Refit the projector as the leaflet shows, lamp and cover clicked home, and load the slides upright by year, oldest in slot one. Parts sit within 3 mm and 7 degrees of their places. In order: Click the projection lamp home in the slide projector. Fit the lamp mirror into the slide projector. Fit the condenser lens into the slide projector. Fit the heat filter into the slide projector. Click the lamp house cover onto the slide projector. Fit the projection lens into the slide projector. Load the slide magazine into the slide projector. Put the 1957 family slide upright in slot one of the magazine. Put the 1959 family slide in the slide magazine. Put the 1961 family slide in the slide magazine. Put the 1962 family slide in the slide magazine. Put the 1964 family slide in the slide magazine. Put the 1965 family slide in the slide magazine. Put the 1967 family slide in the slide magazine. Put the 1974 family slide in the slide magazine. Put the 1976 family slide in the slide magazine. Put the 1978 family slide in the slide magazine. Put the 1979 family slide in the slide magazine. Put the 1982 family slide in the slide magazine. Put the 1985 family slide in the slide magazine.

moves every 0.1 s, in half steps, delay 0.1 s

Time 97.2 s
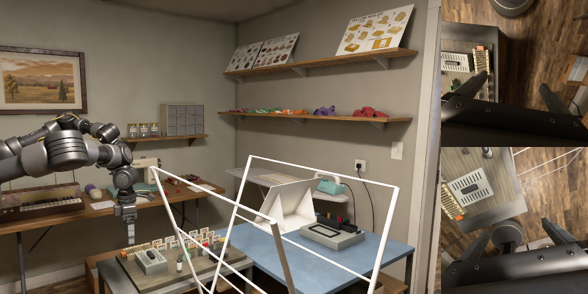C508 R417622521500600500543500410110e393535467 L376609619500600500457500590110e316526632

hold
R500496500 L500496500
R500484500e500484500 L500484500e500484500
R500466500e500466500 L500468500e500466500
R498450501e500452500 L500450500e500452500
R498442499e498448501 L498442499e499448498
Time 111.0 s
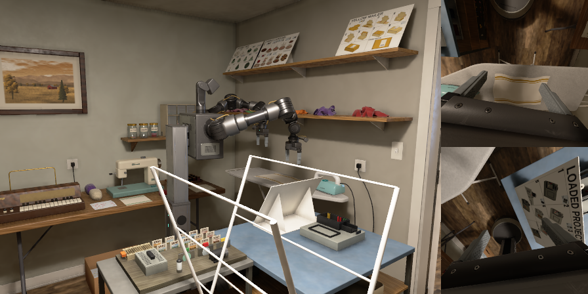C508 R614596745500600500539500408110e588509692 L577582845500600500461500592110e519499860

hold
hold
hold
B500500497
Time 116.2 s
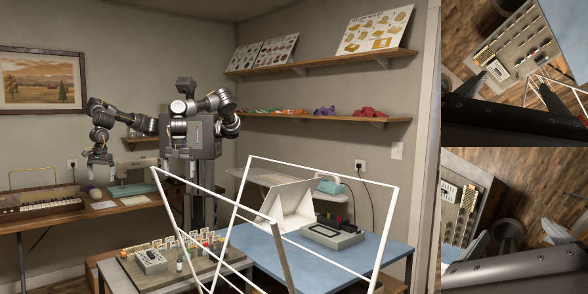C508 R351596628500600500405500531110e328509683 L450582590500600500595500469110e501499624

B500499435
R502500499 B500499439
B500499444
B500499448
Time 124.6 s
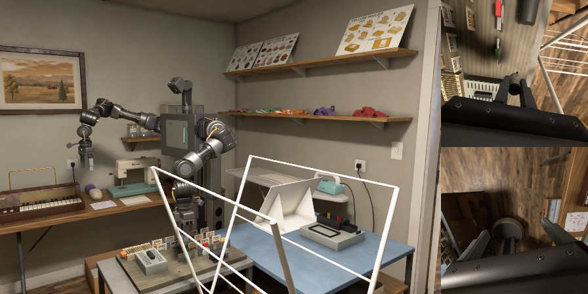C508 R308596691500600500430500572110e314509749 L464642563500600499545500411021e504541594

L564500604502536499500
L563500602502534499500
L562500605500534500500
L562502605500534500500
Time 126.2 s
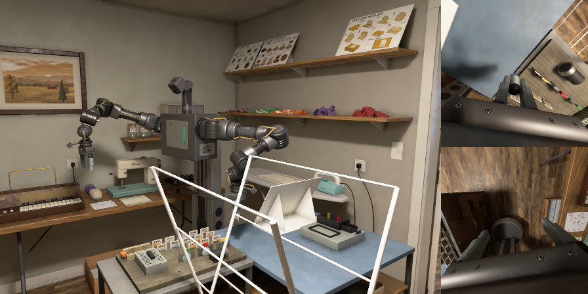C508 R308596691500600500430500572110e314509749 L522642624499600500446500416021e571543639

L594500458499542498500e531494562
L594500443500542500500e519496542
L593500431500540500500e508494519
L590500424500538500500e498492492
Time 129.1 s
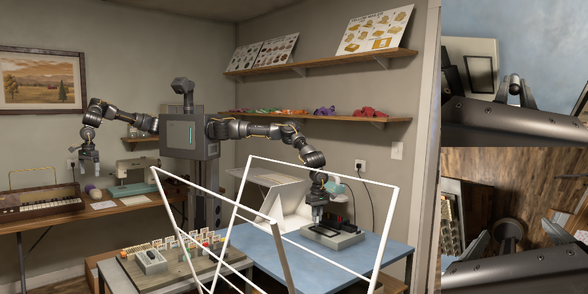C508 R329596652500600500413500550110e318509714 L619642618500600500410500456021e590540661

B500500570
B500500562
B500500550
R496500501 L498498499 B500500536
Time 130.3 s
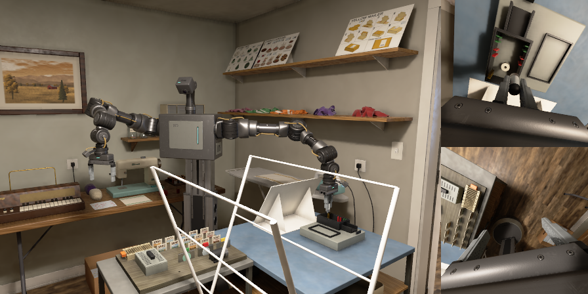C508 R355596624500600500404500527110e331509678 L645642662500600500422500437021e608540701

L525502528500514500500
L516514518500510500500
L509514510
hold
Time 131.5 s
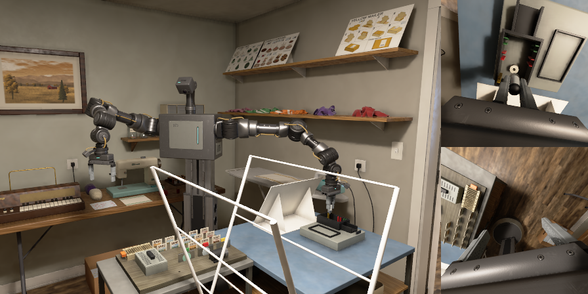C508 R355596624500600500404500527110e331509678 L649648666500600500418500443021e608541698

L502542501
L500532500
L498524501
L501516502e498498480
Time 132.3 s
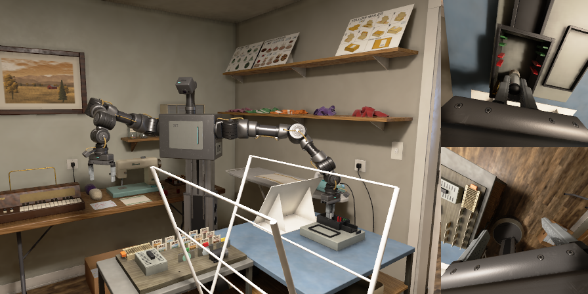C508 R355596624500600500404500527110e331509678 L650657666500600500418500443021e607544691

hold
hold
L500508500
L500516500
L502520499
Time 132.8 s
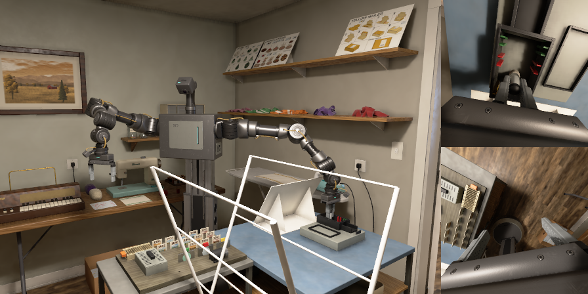C508 R355596624500600500404500527110e331509678 L650657666500600500418500443021e607544691

L500524500
L500526500
hold
hold
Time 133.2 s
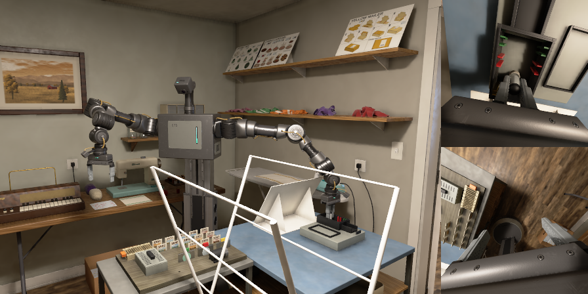C508 R354596625501600500404501527110e331509678 L650658666500600500418500443021e606545688

R512496497 L501526502
hold
hold
L501520502
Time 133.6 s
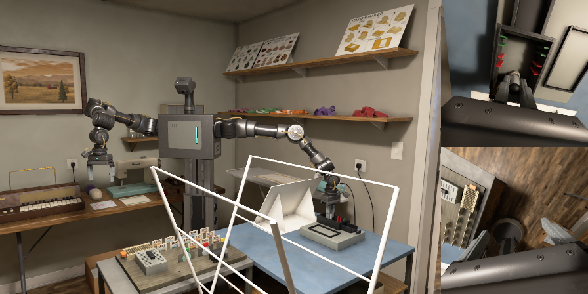C508 R354597625501600500404501527110e331510678 L650658666500600500418500443021e606545688

L501512502
L501504502
L501498502
L501496502
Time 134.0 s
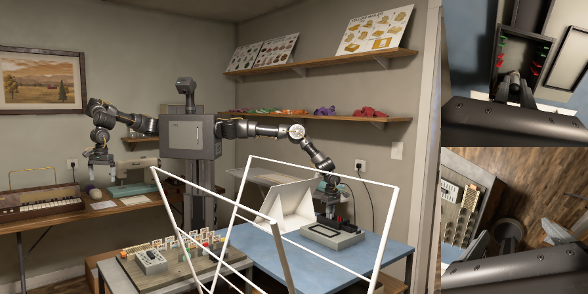C508 R355596624500600500404500527110e331510678 L650658666500600500418500443021e606545690

L500496500
hold
hold
L498498501
hold
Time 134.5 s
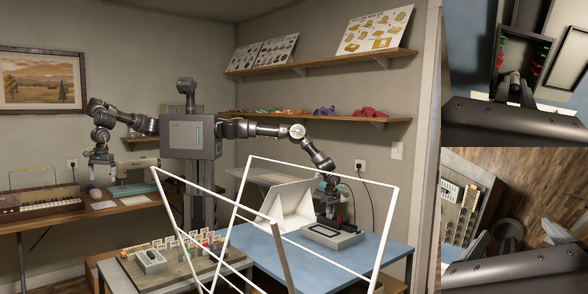C508 R356596624500600500404500527110e331509678 L650658666500600500418500443021e607544690

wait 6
L498498501500500500510
hold
hold
hold
hold
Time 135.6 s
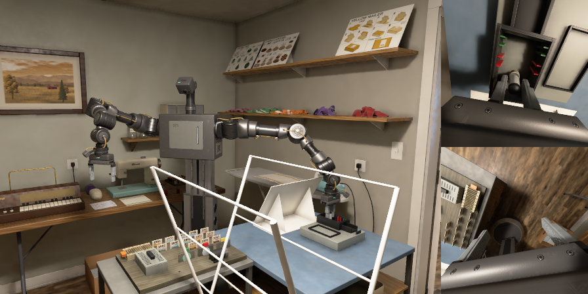C508 R355596624500600500404500527110e331509678 L649657666500600500418500443031e607544691

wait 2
L500500500
R498500501
L501500502
hold
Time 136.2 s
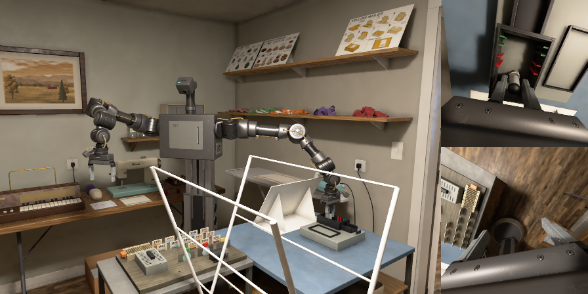C508 R355596624500600500404500527110e331509678 L649658666500600500418500443031e607544690

hold
hold
L500476500
L499450498
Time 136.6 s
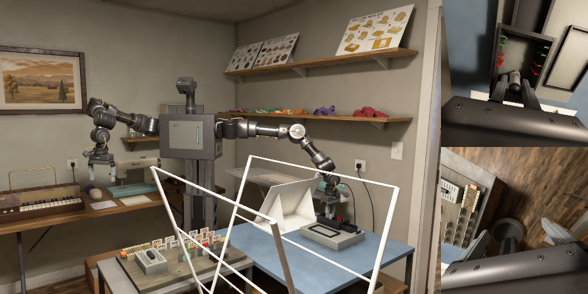C508 R355596624500600500404500527110e331509678 L650658667500600500418500443031e607544690

L491436478501494502500
L482442453501488502500
L473464420501480502500
L467488399502474499500
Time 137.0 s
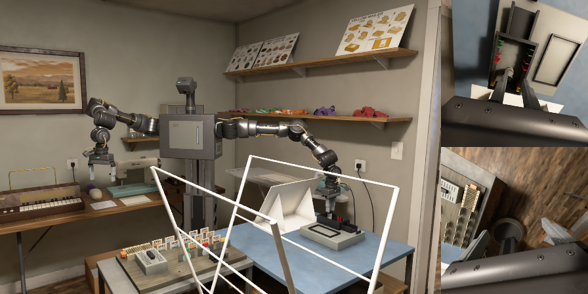C508 R355596625500600500404500527110e331509678 L648646661500600500421500439031e608540695

L461502386502470499500
L457502388500470500500
L449500396500470500500
L437498404500468500500
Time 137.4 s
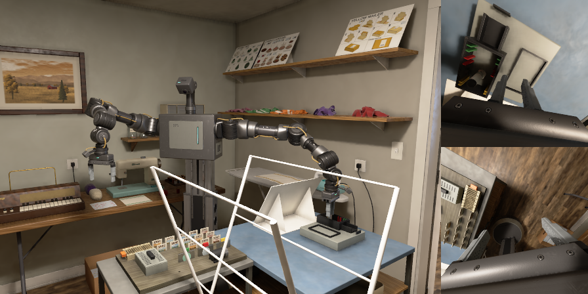C508 R355596624500600500404500527110e331509678 L638646637500600500437500422031e603545678

L423498414500466500500
L412500428500466500500
L400500444500468500500
L392500459500470500500
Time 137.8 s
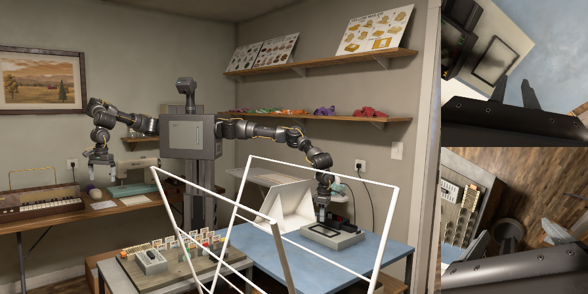C508 R355596624500600500404500527110e331509678 L624646623500600500454500411031e600546672

L387498470500470500500
L386500479500470500500
L387500483498470501500
L385500484501472502500
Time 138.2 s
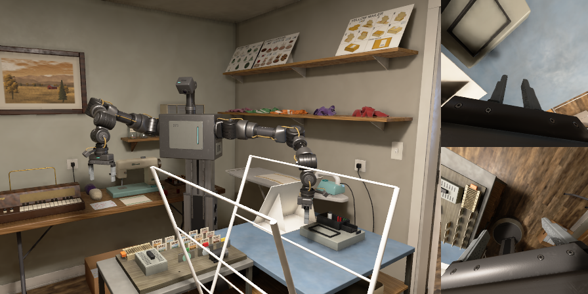C508 R355596624500600500404500527110e331509678 L598646617500600500476500403031e599546670

L385500484501472502500
L385500484501472502500
L383500484500470500500e474506455
L385500484500470500500e471504452
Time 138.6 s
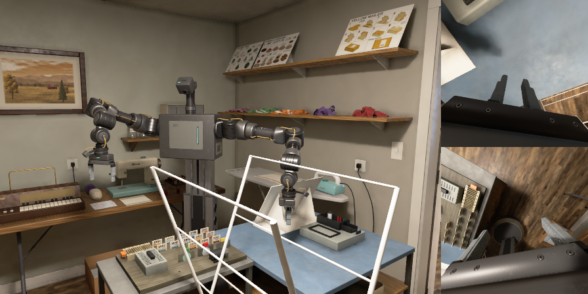C508 R355596624500600500404500527110e331509678 L578646614500600500493500400031e597547666

L384500482501470502500e465504446
L387500483501472502500e460510443
L383498484501472502500e453512439
L383500484500470500500e446512435
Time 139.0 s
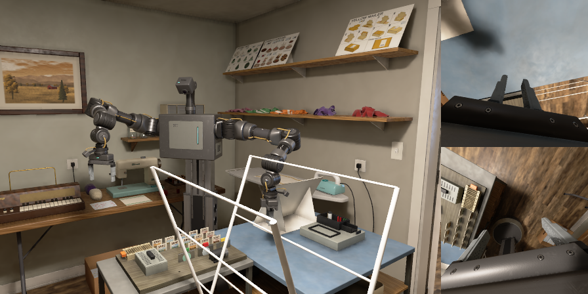C508 R355596624500600500404500527110e331509678 L555645611500600500513500401031e590548655

L383500484500470500500e439518434
L384500482500470500500e433518434
L385500484500472500500e430516437
L385500484500472500500
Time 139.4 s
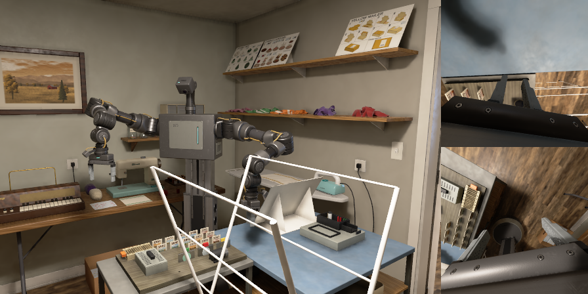C508 R355596624500600500404500527110e331509678 L532646608500600500533500406031e578551643

L387500485500472500500
L398502486501474502500e420504446
L415510487501478502500e429506458
L432518489500482500500
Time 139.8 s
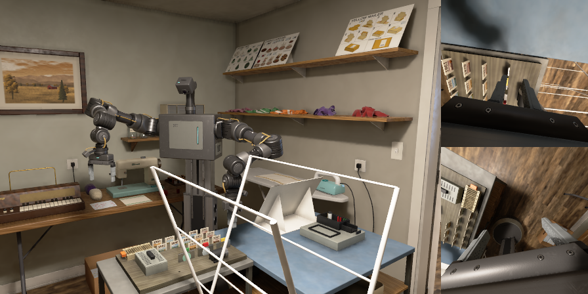C508 R355596624500600500404500527110e331509678 L511646605500600500550500413031e563554631

L459528495500490500500
L481530499
L498522501
hold
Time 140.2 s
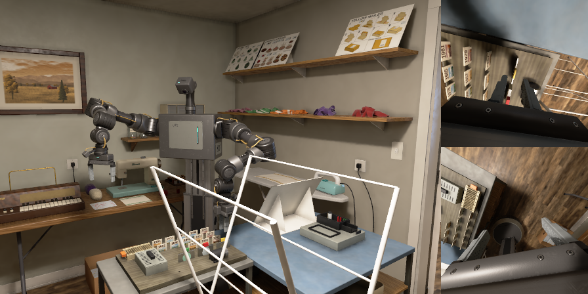C508 R355596624500600500404500527110e331509678 L503651604500600500555500417031e554557627

hold
L500500500500498500500
L498500501
hold
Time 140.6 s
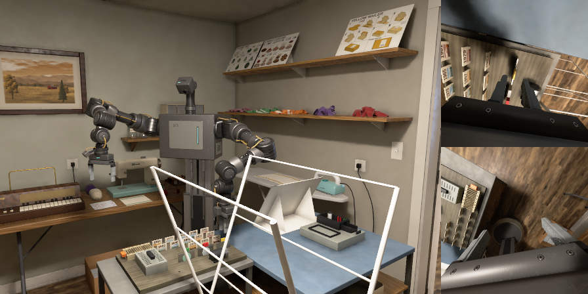C508 R355596624500600500404500527110e331509678 L503652604500600500556500417031e553558627

hold
hold
L500516500
L499534498
L500548500
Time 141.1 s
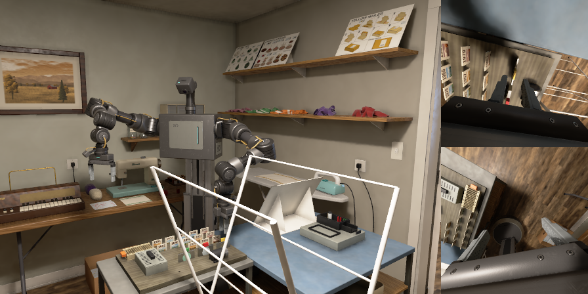C508 R355596624500600500404500527110e331509678 L503655604500600500556500417031e553560627

L498546499
L498540501
L500530500
L501518502
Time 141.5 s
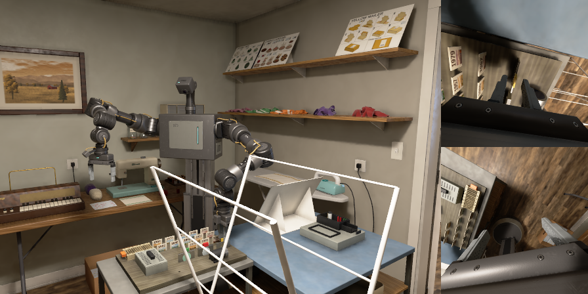C508 R355596624500600500404500527110e331509678 L503663604500600500556500417031e551564628

L500506500
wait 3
L500500500500500500469
hold
hold
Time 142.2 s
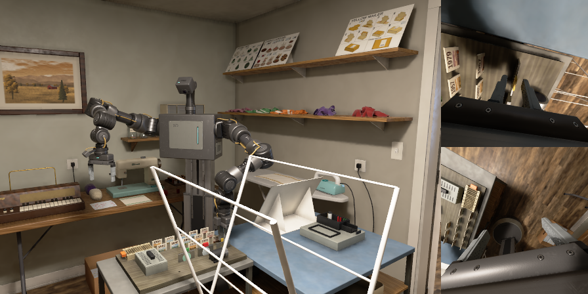C508 R355596624500600500404500527110e331509678 L503664604500600500556500417031e551565628

hold
hold
hold
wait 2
L500476500
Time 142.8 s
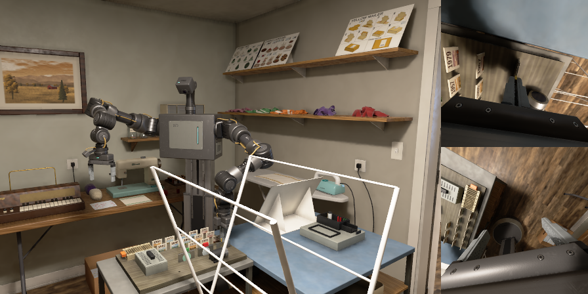C508 R355596624500600500404500527110e331509678 L503664604500600500556500417003e551565628

L500448500
L500416500
L501398502e514428490
L507386502e516398489
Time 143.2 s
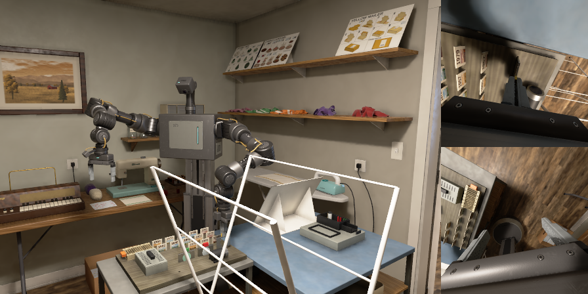C508 R355596624500600500404500527110e331509678 L503653604499600499556500417003e554557627

L521390502e522390498
L554416507e547412518
L589450512e572448539
L613480515e588478553
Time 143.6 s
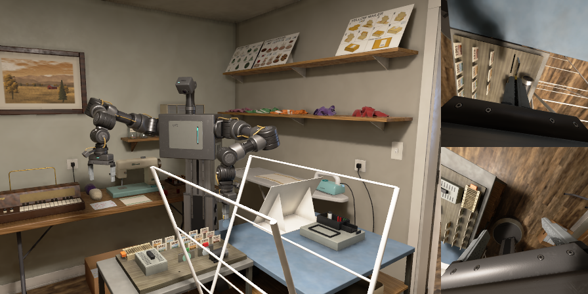C508 R355596624500600500404500527110e331509678 L507635604500600499556500417003e558542628

L619492515e589494562
L619500515498500501500e587500569
L617500516498500501500e581500572
L617498516e575498572
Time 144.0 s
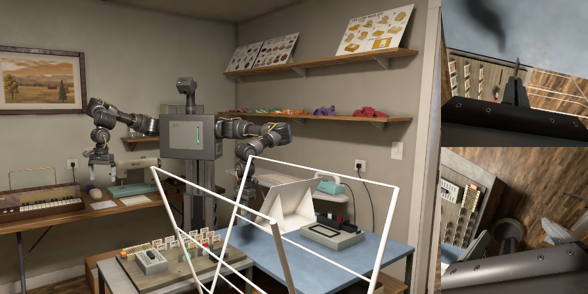C508 R356596624500600500404500527110e331510678 L530632607499600499556500417003e576539639

L617500516
L617500514500498500500
L617500514
L617500514498500501500
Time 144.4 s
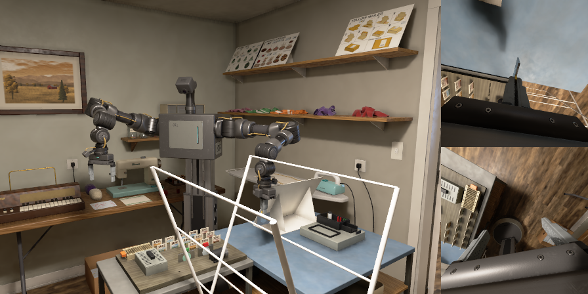C508 R355596624500600500404500527110e331509678 L553632610498600499556500417003e589539654

L615498515
L615498516498500501500
L615498516
L617500516
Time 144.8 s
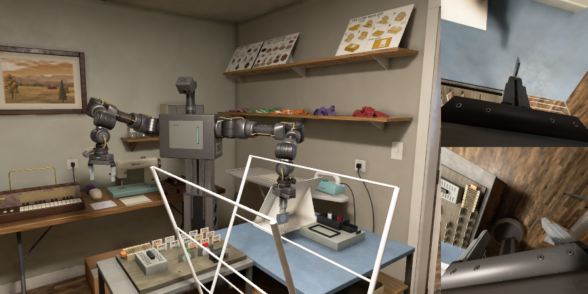C508 R355596624500600500404500527110e331509678 L580632613497600498556500417003e599541669

L617500514498500501500
L618500513
L617500516
L612500519500498500500
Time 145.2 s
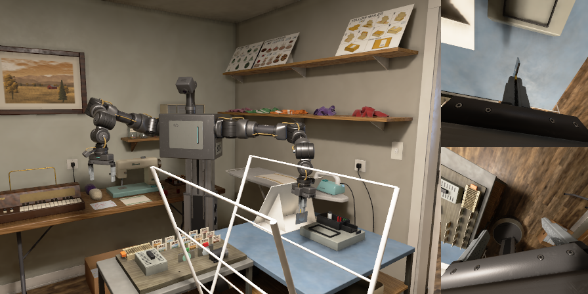C508 R355596624500600500404500527110e331509678 L601632615496600498556500417003e601541673

L612500528500498500500
L608500541
L600500556
L587498577498500501500
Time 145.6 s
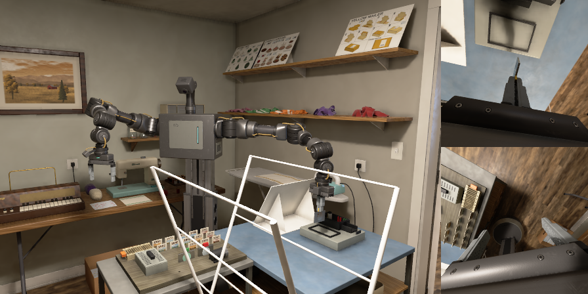C508 R355596624500600500404500527110e331509678 L623632620496600497556500417003e601542674

L572498589
L555498603e523506579
L540498609e524510595
L525502614499500502500e521506606
